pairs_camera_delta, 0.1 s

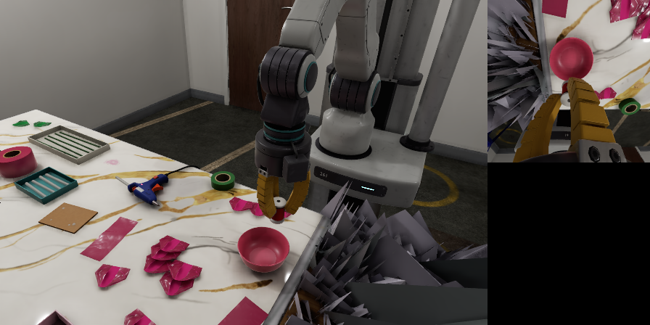R 63 82 553, 0 84 54, -96 -15 23, 21. Camera 466, 0 -85 -53

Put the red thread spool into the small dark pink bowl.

position x=-26 y=+18 z=-17 rotation rx=-0.7 ry=+5.3 rz=+3.6 grip=-13
